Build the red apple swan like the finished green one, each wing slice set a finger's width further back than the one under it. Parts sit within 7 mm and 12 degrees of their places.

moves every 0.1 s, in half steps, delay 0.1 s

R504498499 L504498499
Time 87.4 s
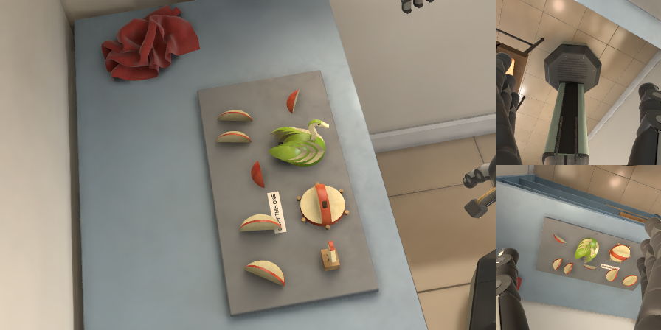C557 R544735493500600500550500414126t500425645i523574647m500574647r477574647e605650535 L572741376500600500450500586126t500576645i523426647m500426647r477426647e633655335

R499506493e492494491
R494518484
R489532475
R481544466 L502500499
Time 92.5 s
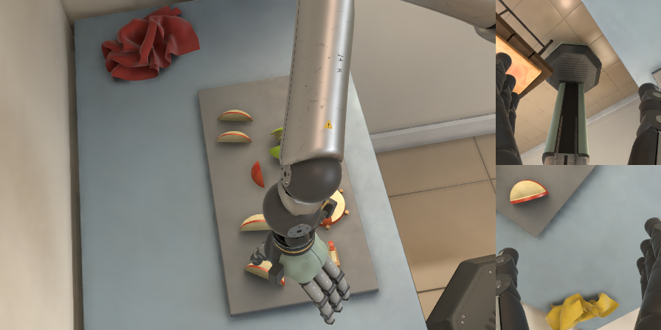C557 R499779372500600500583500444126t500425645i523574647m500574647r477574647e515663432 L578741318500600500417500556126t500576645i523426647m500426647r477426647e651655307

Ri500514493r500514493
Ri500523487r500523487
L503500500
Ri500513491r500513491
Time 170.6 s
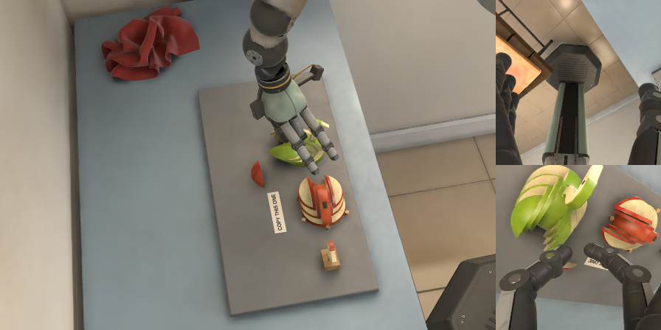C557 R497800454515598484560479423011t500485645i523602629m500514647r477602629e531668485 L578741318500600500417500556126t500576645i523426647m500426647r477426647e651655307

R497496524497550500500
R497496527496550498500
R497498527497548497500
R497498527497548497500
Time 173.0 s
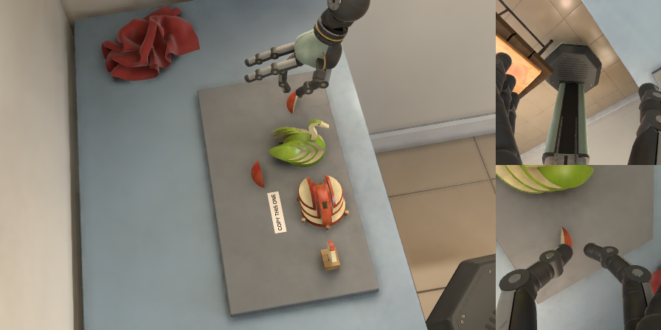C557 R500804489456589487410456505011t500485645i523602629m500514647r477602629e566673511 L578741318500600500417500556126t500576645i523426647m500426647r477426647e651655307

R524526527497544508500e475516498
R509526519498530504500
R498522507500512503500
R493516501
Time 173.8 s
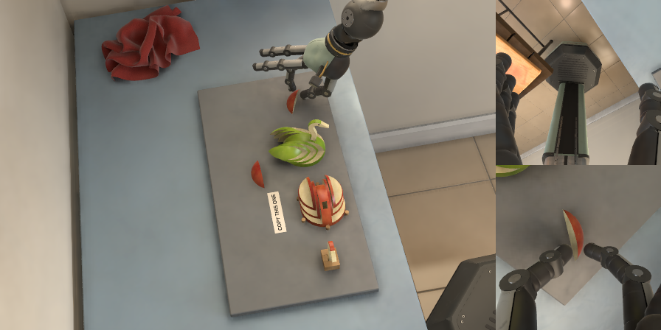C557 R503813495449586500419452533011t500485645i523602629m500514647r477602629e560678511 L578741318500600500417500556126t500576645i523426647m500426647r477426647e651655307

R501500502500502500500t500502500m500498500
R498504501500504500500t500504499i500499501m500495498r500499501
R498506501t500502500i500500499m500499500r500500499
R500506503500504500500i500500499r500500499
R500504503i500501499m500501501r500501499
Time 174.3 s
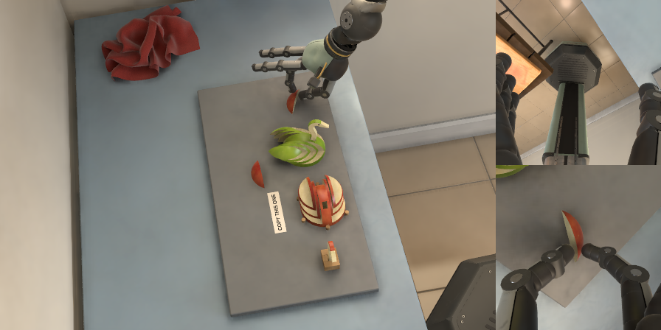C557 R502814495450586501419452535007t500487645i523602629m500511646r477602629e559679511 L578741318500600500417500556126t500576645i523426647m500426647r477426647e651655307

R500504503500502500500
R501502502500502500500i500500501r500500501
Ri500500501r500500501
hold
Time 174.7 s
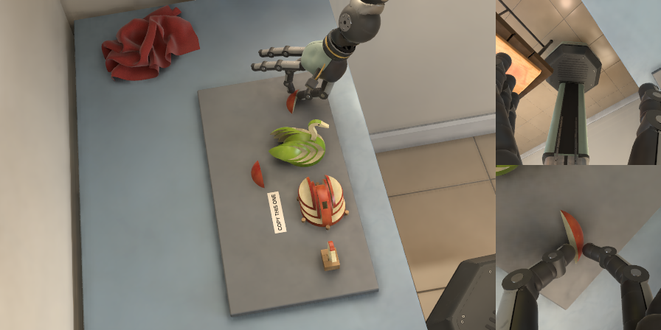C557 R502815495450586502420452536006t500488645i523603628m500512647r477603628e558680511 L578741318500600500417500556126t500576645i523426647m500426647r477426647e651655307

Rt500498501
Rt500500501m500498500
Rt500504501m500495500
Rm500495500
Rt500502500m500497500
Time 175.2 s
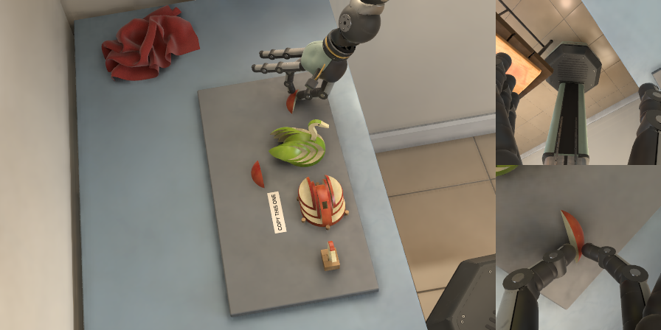C557 R502815495450586502420452537005t500489645i523601631m500511647r477601631e558680511 L578741318500600500417500556126t500576645i523426647m500426647r477426647e651655307

Rt500502498i500500499m500494497r500500499
Rt500502498i500498502m500493496r500498502
Rt500504498i500497503m500491496r500497503
Rt500505499i500497502r500497502
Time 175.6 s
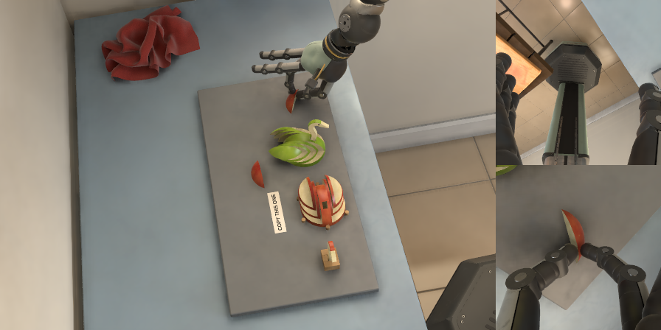C557 R502815495450586503420452537001t500490645i523599632m500509647r477599632e558681511 L578741318500600500417500556126t500576645i523426647m500426647r477426647e651655307

Ri500497502m500493498r500497502
hold
Ri500495503r500495503
hold
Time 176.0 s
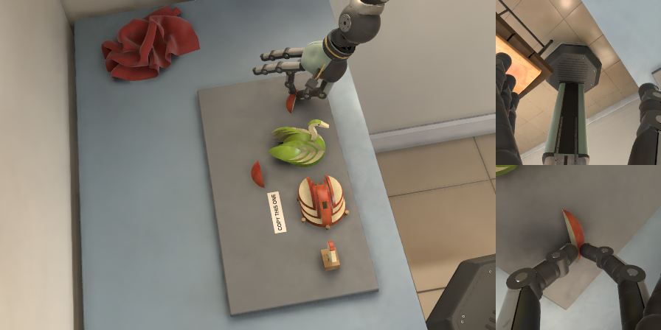C557 R502815495450586502420452537000t500491645i523595635m500509647r477595635e558681511 L578741318500600500417500556126t500576645i523426647m500426647r477426647e651655307

Rt500504498i500495504r500495504
hold
hold
R503496500i500500499r500500499
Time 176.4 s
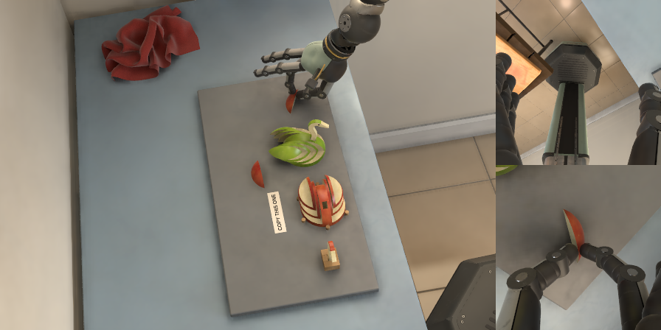C557 R502815495450586502420452537000t500491645i523591638m500509647r477591638e558681511 L578741318500600500417500556126t500576645i523426647m500426647r477426647e651655307

R501492502i500502498r500502498
R501490502
R503488500i500499501r500499501
R503488500m500498499
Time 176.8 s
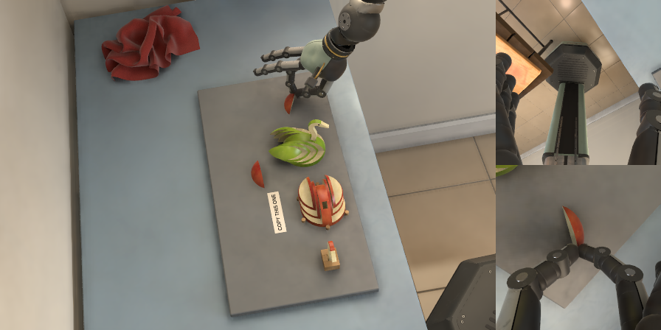C557 R502814495450586502420452537000t500493644i523591638m500505646r477591638e559680511 L578741318500600500417500556126t500576645i523426647m500426647r477426647e651655307

R503488500i500498501m500498499r500498501
hold
R503498500i500501499m500497499r500501499
hold
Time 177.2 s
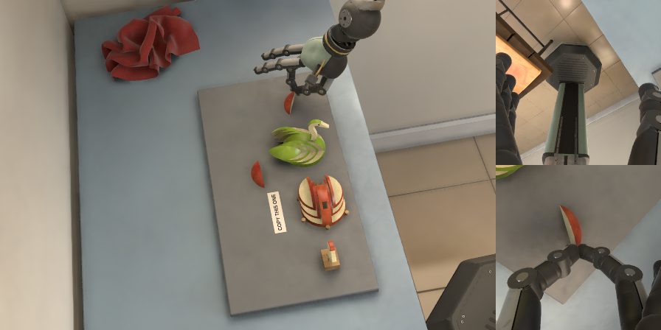C557 R502812495450586502420452537000t500493644i523589639m500505646r477589639e560678511 L578741318500600500417500556126t500576645i523426647m500426647r477426647e651655307

hold
hold
hold
R501492502500494494500
R500484503499490487500i500499500r500499500
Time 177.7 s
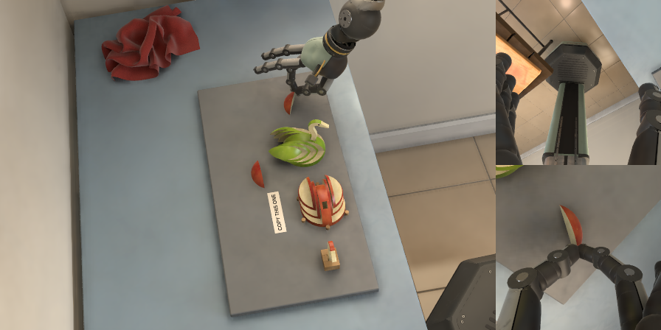C557 R502812495450586502420452537000t500493644i523590638m500505646r477590638e560678511 L578741318500600500417500556126t500576645i523426647m500426647r477426647e651655307

R501480504501484480500i500499501r500499501
R501478504503478476500
R500478506505476475500
R500480506506476476500
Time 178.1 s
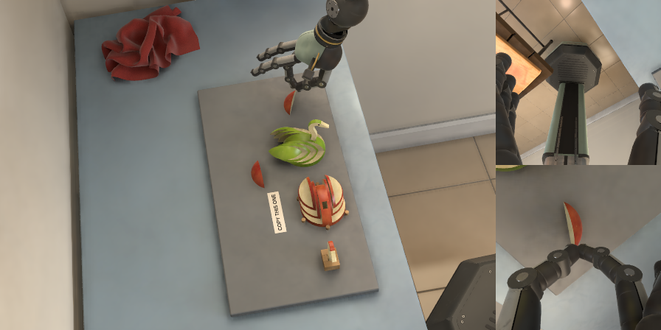C557 R502810496460591499412461528000t500493644i523590639m500505646r477590639e557672508 L578741318500600500417500556126t500576645i523426647m500426647r477426647e651655307

R500482503506476476500
R498484504506476476500i500499500r500499500
R500486506506476476500
R500488506506474476500
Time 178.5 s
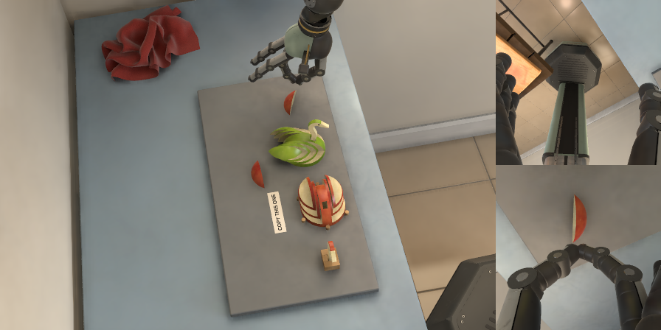C557 R502806497479598497402480508000t500493644i523589639m500505646r477589639e552667502 L578741318500600500417500556126t500576645i523426647m500426647r477426647e651655307

R500492506506478479500
R498494504504482483500
R500496503504486486500
R501498502502490490500
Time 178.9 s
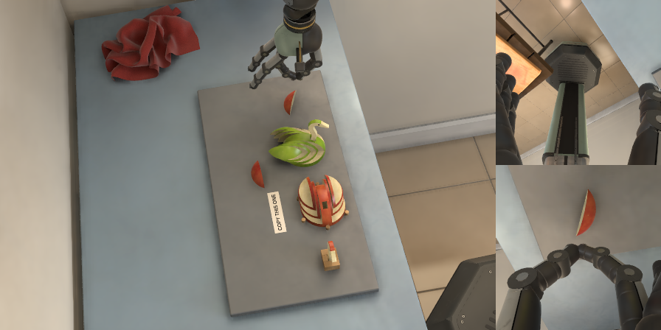C557 R501804498495600499401495491000t500493644i523588639m500505646r477588639e545666498 L578741318500600500417500556126t500576645i523426647m500426647r477426647e651655307

R501498502502494496500
hold
hold
hold
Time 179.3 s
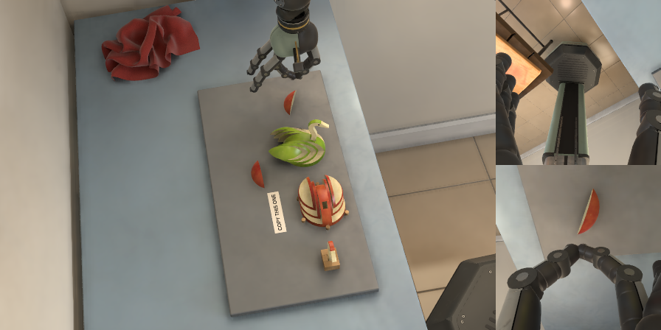C557 R501804498500600500401500485000t500493644i523588639m500505646r477588639e543667496 L578741318500600500417500556126t500576645i523426647m500426647r477426647e651655307

Rt500498501i500501500m500500501r500501500
Rt500482507i500505497m500517506r500505497
Rt500461508i500509494m500537507r500509494
Rt500445503i500511491m500558502r500512491
Rt500451498i500510492r500510492
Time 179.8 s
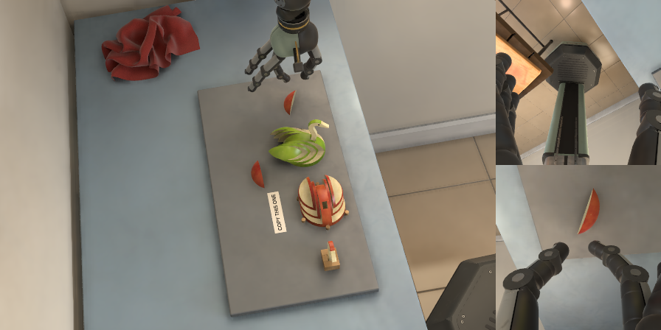C557 R501804498500600500401500486036t500473651i523594636m500527653r477594636e543667496 L578741318500600500417500556126t500576645i523426647m500426647r477426647e651655307

Rt500462494m500536494
Rt500477494m500520495
Rt500486495m500511496
Rt500493497
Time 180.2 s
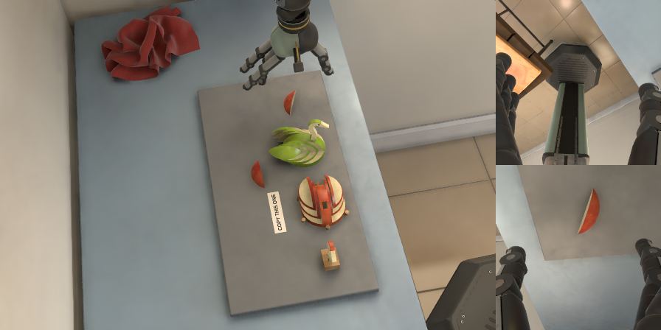C557 R501804498500600500401500486124t500430647i523602629m500571648r477602629e543667496 L578741318500600500417500556126t500576645i523426647m500426647r477426647e651655307

R504498502500496500500t500499498m500498499
R504498502500488500500t500505499m500494499
R504498502500478500500t500508500m500491500
R503498503500470500500t500510500m500490500
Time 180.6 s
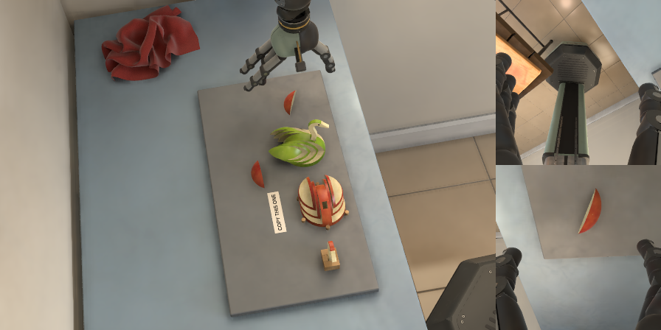C557 R501804498500600500402500479121t500430645i523602629m500568647r477602629e543666496 L578741318500600500417500556126t500576645i523426647m500426647r477426647e651655307

R503498503500464500500t500510500m500490500
R503498503500464500500t500508500m500489500
R504498502500464500500t500506500m500488500
R505498503500464500500t500506500m500488500
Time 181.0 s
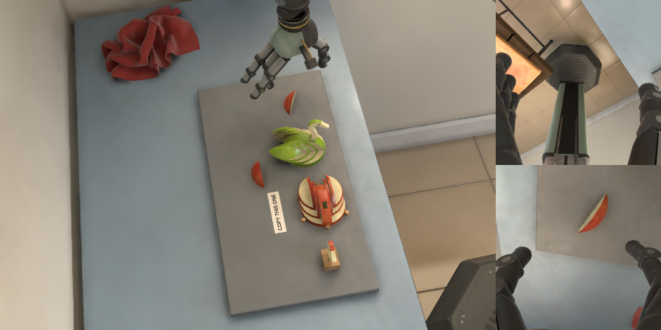C557 R501804499500600500409500458101t500439645i523602629m500558647r477602629e541665494 L578741318500600500417500556126t500576645i523426647m500426647r477426647e651655307

R505498503500464500500t500506499m500488498
R503498503498464501500t500507499m500488493
R503498503500464500500t500508499m500489489
R501498502500464500500t500508500m500489486
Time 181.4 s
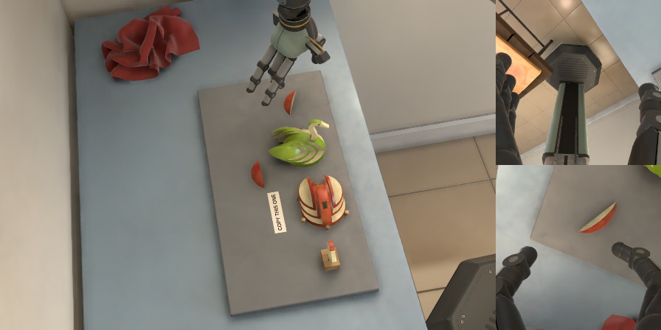C557 R501804499500600500426500432076t500447645i523602629m500540643r477602629e540665492 L578741318500600500417500556126t500576645i523426647m500426647r477426647e651655307

R503498500500464500500t500509497m500490490
R503498500500464500500t500510493m500490494
R503498500500464500500t500510490m500490498
R501498502500464500500t500510488m500494500
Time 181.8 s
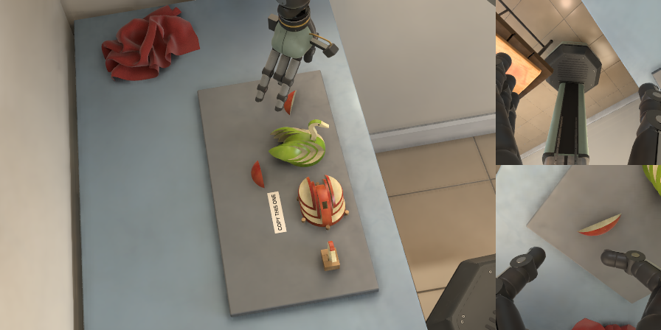C557 R501804499500600500445500416056t500455643i523602629m500529631r477602629e538664490 L578741318500600500417500556126t500576645i523426647m500426647r477426647e651655307

R501498502500464503500t500509489m500495500
R503498500500464503500t500509493m500497500
R503498500500464500500t500508497
R503498500500464500500t500507500
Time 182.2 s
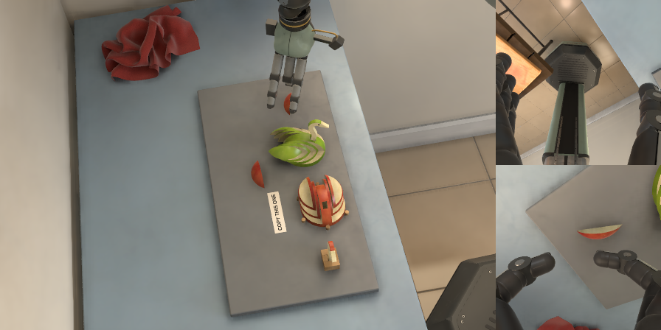C557 R501804499499600500473500404035t500469629i523602629m500522631r477602629e537663489 L578741318500600500417500556126t500576645i523426647m500426647r477426647e651655307

R503498500500464500500t500506500
R503498500500464500500m500498499
R501498502500464500500t500504499i500496503m500495498r500496503
R502498499500466500500t500501500i500501500m500499500r500501500
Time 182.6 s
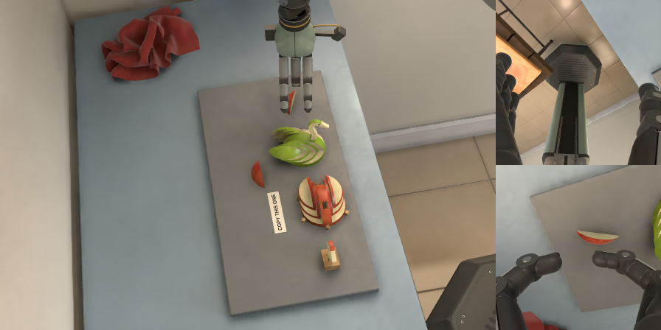C557 R501804499500600500500500400028t500475629i523602629m500521630r477602629e535663487 L578741318500600500417500556126t500576645i523426647m500426647r477426647e651655307

R502498499500466500500i500501500m500499500r500501500
R502500499500464500500t500501500m500503501
R503500500500464500500t500501500
R503500497500464500500
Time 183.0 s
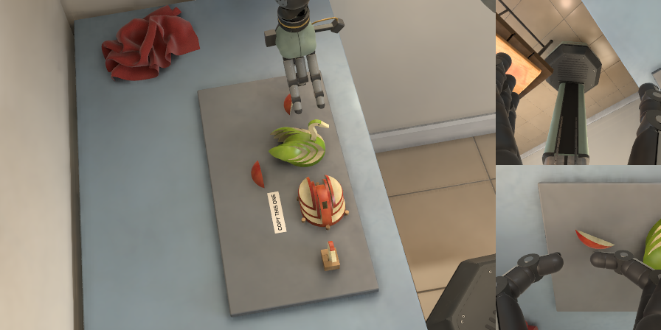C557 R501804499500600500527500404026t500476629i523602630m500520630r477602630e534663485 L578741318500600500417500556126t500576645i523426647m500426647r477426647e651655307

R503500497500464500500i500501499r500501499
R502500499500464503500i500502498r500502498
R500500497500464503500
R498502494500464500500
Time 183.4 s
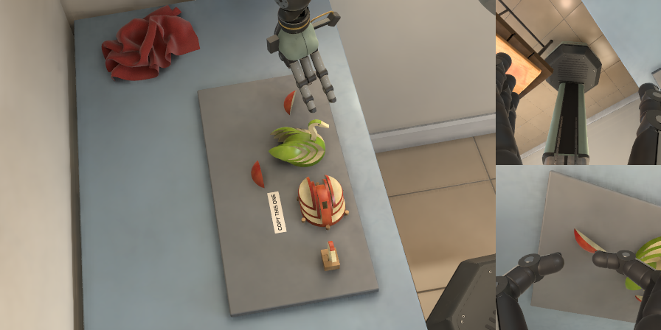C557 R501805499500600500552500415026t500477629i523601631m500521630r477601631e532663483 L578741318500600500417500556126t500576645i523426647m500426647r477426647e651655307

R495504491500464500500
R493506492500464500500
R492508491500466500500
R494510490500464500500
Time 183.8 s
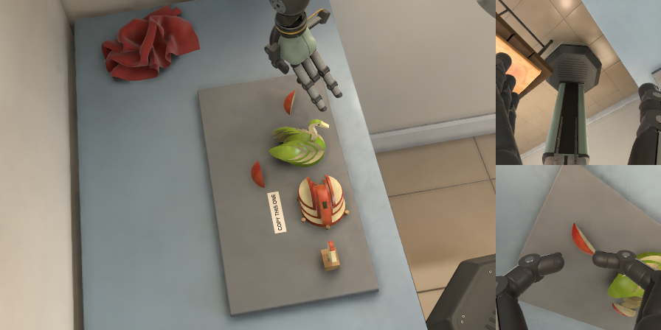C557 R499806497500600500574500432026t500477629i523601631m500521630r477601631e530664481 L578741318500600500417500556126t500576645i523426647m500426647r477426647e651655307

R495510491500464500500
R495512491500464500500
R498514491500464500500
R500514494500466503500
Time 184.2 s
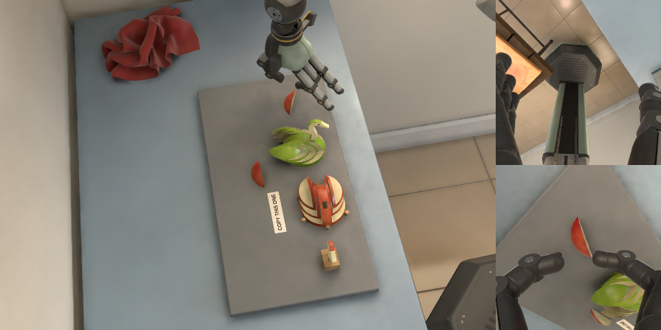C557 R498809495500600500588500452026t500477629i523601631m500521630r477601631e527666479 L578741318500600500417500556126t500576645i523426647m500426647r477426647e651655307

R502516496500472503500
R504518499500480500500
R503516500500486500500
R502514499500492500500
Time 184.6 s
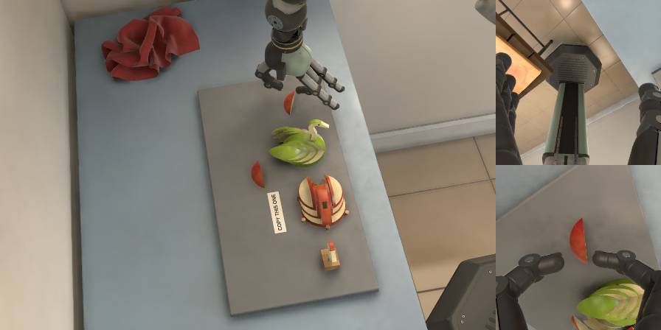C557 R498813494500600500596500473026t500477629i523601631m500521630r477601631e525669478 L578741318500600500417500556126t500576645i523426647m500426647r477426647e651655307

R502508499500496500500
hold
hold
R504502502500500500500
R503508500
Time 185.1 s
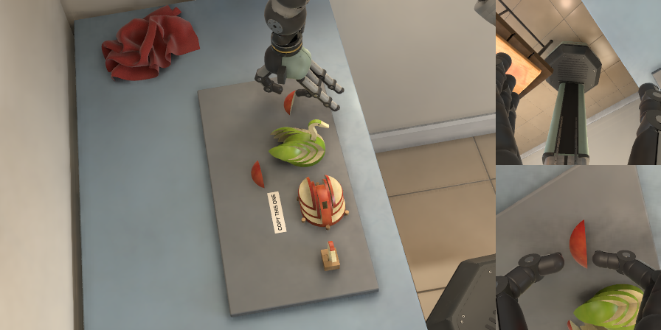C557 R497815493500600500597500475026t500477629i523601631m500521630r477601631e524671478 L578741318500600500417500556126t500576645i523426647m500426647r477426647e651655307

R503512500499498498500
R504514499499498496500
R503514500
R501512502
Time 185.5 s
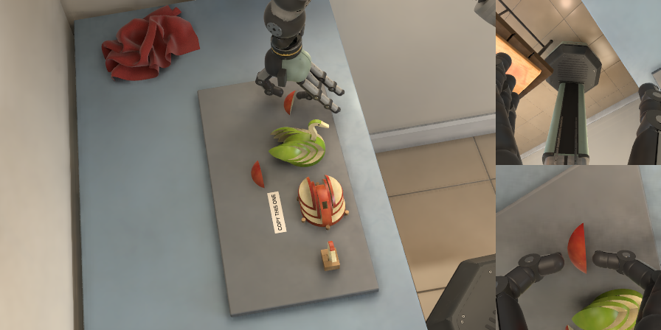C557 R498818493502600499597498476026t500477629i523601631m500521630r477601631e523674479 L578741318500600500417500556126t500576645i523426647m500426647r477426647e651655307

R503508500499500498500
R503504500
R503500500
hold
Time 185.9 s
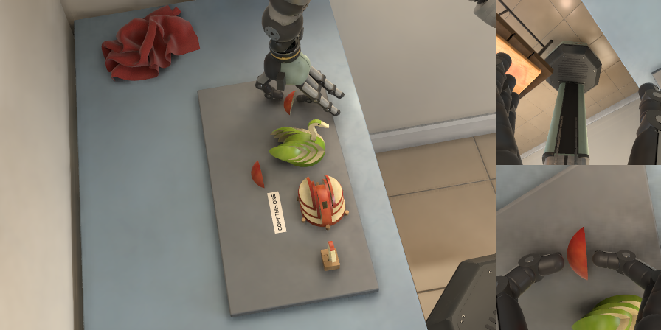C557 R498820493503600499597497476026t500477629i523601631m500521630r477601631e522676479 L578741318500600500417500556126t500576645i523426647m500426647r477426647e651655307

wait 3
R503500500
hold
R503500500
R501500502
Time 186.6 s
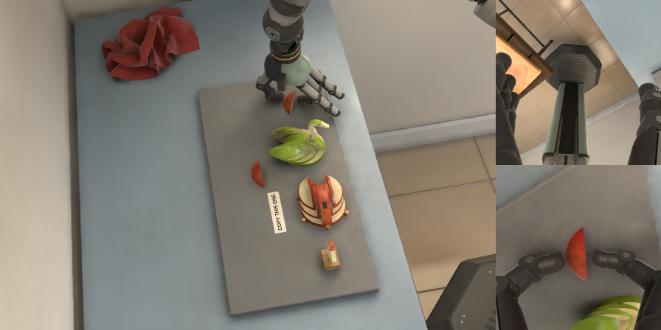C557 R498820493503600499597497476026t500477629i523601631m500521630r477601631e522676479 L578741318500600500417500556126t500576645i523426647m500426647r477426647e651655307

hold
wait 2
Rt500503500i500502498m500497500r500502498
Rt500505500m500495500
R503500500
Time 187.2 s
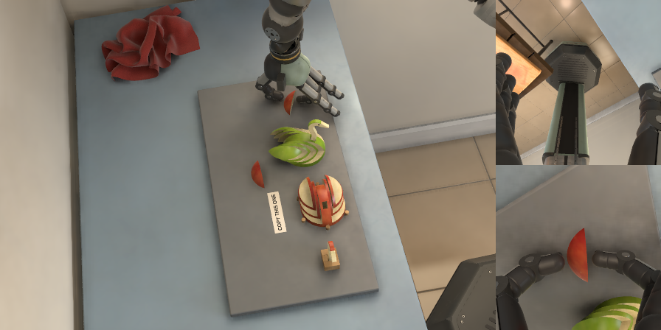C557 R498820493503600499597497476024t500478629i523600631m500520630r477601631e522677479 L578741318500600500417500556126t500576645i523426647m500426647r477426647e651655307

Rt500504500m500495500
Rm500495500
Rt500502500m500495500
Rt500500501m500498500
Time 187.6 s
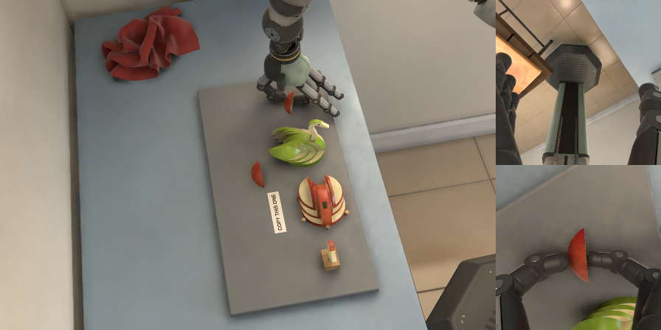C557 R498821493503600499597497476015t500482629i523600631m500515631r477600631e522677479 L578741318500600500417500556126t500576645i523426647m500426647r477426647e651655307

Rt500500499i500502498m500498498r500502498
Rt500501498i500498501m500496497r500498501
Ri500496504r500496504
R503500500t500503499i500495504m500496499r500495504
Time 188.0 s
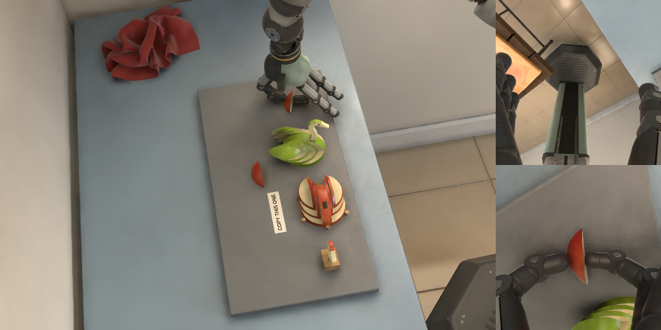C557 R498821493503600499597497476013t500482628i523597634m500513629r477598634e522677479 L578741318500600500417500556126t500576645i523426647m500426647r477426647e651655307

Ri500496503r500496503
Rr500495503
Rt500503499i500496503r500495504
Rr500494504
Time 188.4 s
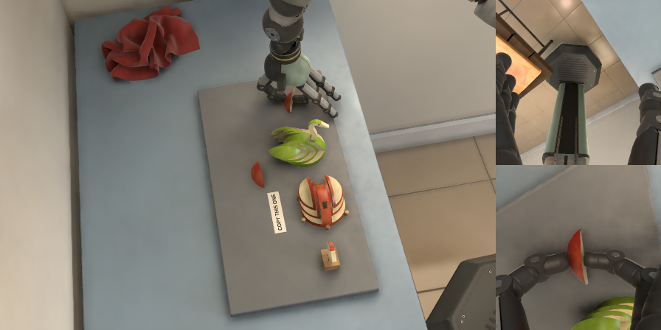C557 R498821493503600499597497476012t500482628i523593637m500512629r477595635e522677479 L578741318500600500417500556126t500576645i523426647m500426647r477426647e651655307

Rt500504499r500493505
Ri500499500m500497500r500495503
Rr500494504
R503500500501500502500
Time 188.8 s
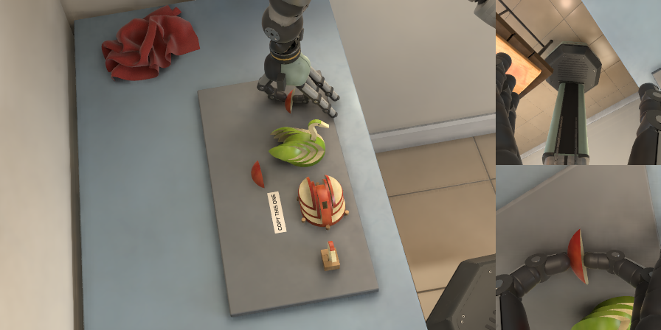C557 R498820493503600499597496476011t500483628i523590639m500512630r477594636e522677479 L578741318500600500417500556126t500576645i523426647m500426647r477426647e651655307

Ri500497502r500493504
Ri500494503
R501498502500500500500
R501496502
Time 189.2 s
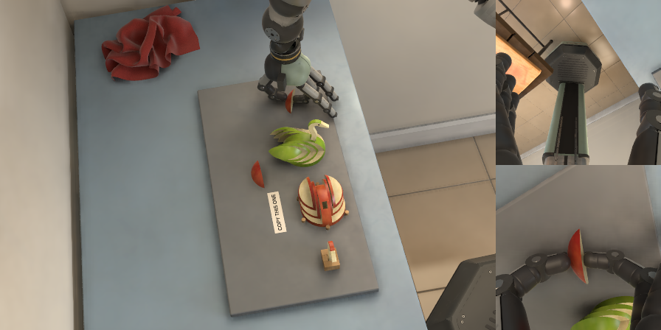C557 R498820493504600499597496477011t500483629i523586641m500512630r477593637e522677479 L578741318500600500417500556126t500576645i523426647m500426647r477426647e651655307

R500494500t500504498i500497501m500496498r500493504
R500490500
R501486502
R503484500501500502500m500496499r500496503
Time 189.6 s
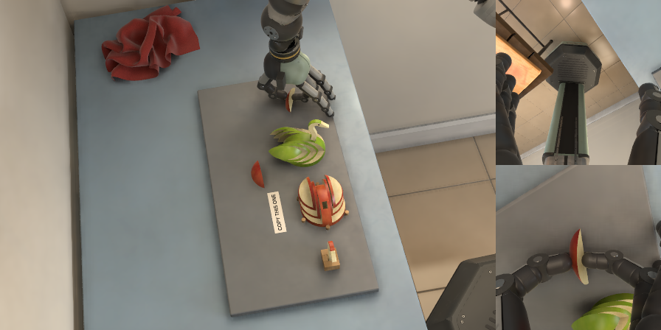C557 R498819493504600499597496477008t500485628i523582643m500511630r477587640e522676479 L578741318500600500417500556126t500576645i523426647m500426647r477426647e651655307

R503486500r500496502
Rr500497502
Rt500503499
Rm500496498
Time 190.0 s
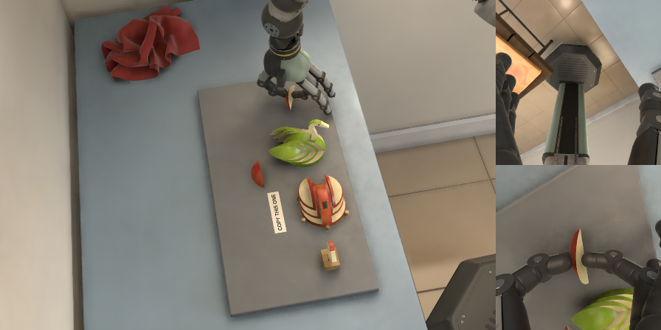C557 R498817493503600499597497476008t500485628i523582643m500510630r477583643e523674478 L578741318500600500417500556126t500576645i523426647m500426647r477426647e651655307

hold
hold
hold
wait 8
R498482501
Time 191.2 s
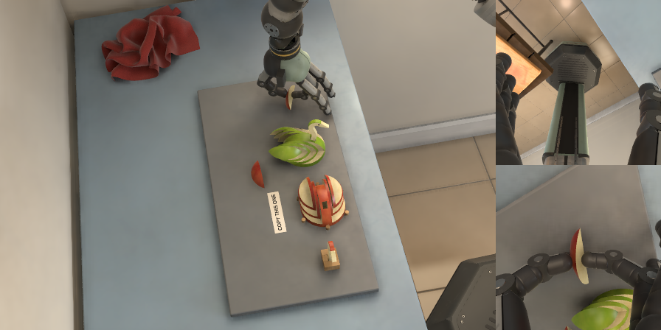C557 R498817493503600499597497477007t500485628i523582643m500510630r477582643e523674478 L578741318500600500417500556126t500576645i523426647m500426647r477426647e651655307

R493466501500500497500
R486456496499500493500
R481456487499498490500
R472458480499494487500
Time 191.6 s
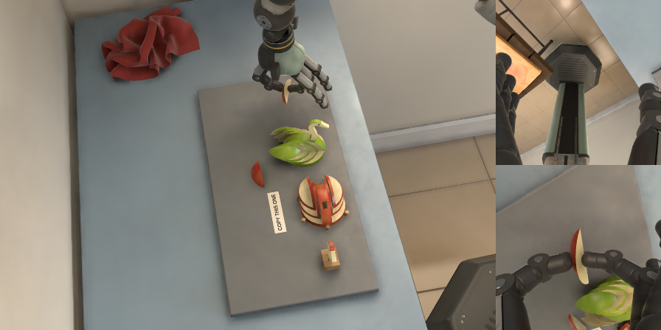C557 R495810493507600499597493477007t500485628i523582643m500510630r477582643e524670477 L578741318500600500417500556126t500576645i523426647m500426647r477426647e651655307

R465464469501492483500
R460470460501492483500
R459476456501492483500
R462480453501492483500
